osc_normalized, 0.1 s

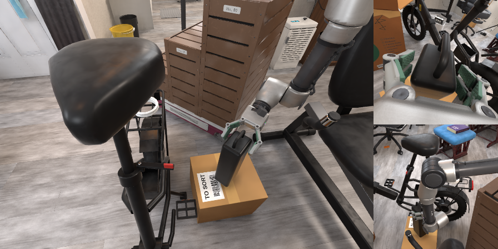R 500 -582 505, -7 -87 -48, -100 8 0, 97. Camera 568 -971 1010, -40 53 -74, 81 59 -1

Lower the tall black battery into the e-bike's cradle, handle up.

[0.002, -0.003, 0.001, 0.000, 0.000, 0.000, -0.02]
